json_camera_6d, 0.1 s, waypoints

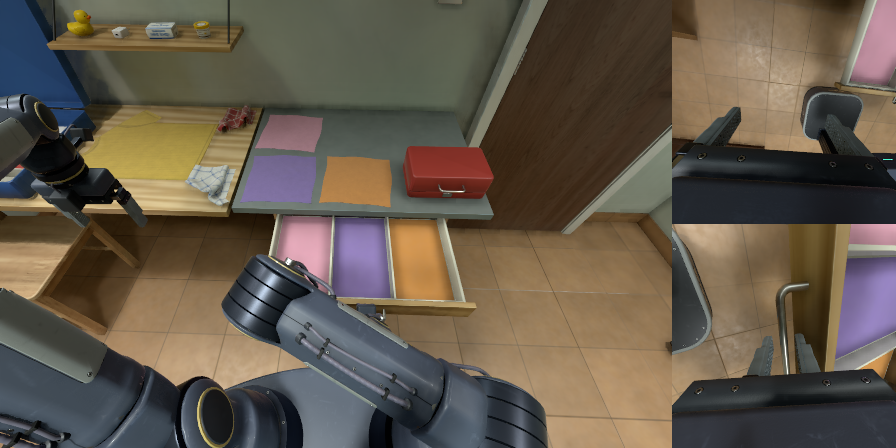R 76 276 827, 1 17 98, 2 -98 17, 28. L -459 -8 593, 0 62 79, 100 0 0, 110. Base. Head 0 52. Camera 1536, 0 -62 -79
{"right": {"position": [0.076, 0.276, 0.827], "rotation": [-1.000, -0.020, 0.017, 0.022, -0.985, 0.174], "gripper": 0.028}, "left": {"position": [-0.459, -0.008, 0.593], "rotation": [0.000, -0.787, 0.617, 1.000, 0.000, 0.000], "gripper": 0.110}, "base": [0.000, 0.000, 0.000], "head": [0.000, 0.907]}

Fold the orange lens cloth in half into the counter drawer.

{"right": {"position": [0.076, 0.272, 0.805], "rotation": [-0.999, -0.028, 0.021, 0.031, -0.985, 0.172], "gripper": 0.028}, "left": {"position": [-0.459, -0.008, 0.593], "rotation": [0.000, -0.788, 0.616, 1.000, 0.000, 0.000], "gripper": 0.110}, "base": [0.000, 0.000, 0.000], "head": [-0.001, 0.907]}
